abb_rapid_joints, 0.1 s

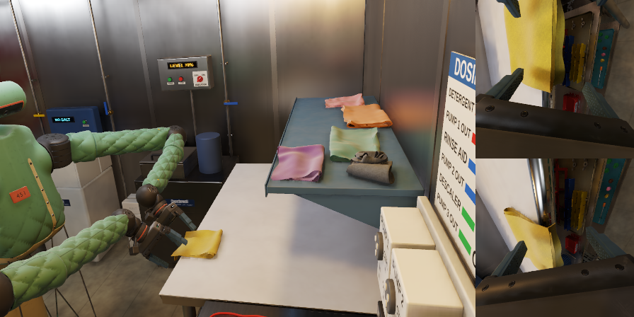R joints 85 36 -102 127 -152 72 -4, 700 13 896, 71 24 -67, -63 -21 -75, 105. L joints 82 52 -99 133 26 -70 -7, 692 128 897, 73 -16 -66, -64 14 -75, 105. Torso joints 627. Base. Camera 1285 -1011 1646, -29 89 -34, 96 28 -8
T_ROB_R: MoveAbsJ [85.0,35.8,-102.0,126.7,-151.7,71.6,-3.8], vmax, fine, tool0;
T_ROB_R: g_MoveTo 105.0;
T_ROB_L: MoveAbsJ [81.5,51.7,-99.2,132.6,26.0,-69.9,-7.5], vmax, fine, tool0;
T_ROB_L: g_MoveTo 104.8;
Set_torso [627.5];
Set_base [0.0,0.0,0.0];

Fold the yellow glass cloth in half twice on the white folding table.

T_ROB_R: MoveAbsJ [84.8,35.8,-102.0,126.4,-152.5,71.4,-3.8], vmax, fine, tool0;
T_ROB_L: MoveAbsJ [81.5,51.5,-99.0,132.0,26.2,-69.5,-7.7], vmax, fine, tool0;
T_ROB_L: g_MoveTo 110.0;
Set_base [-0.1,0.0,0.0];
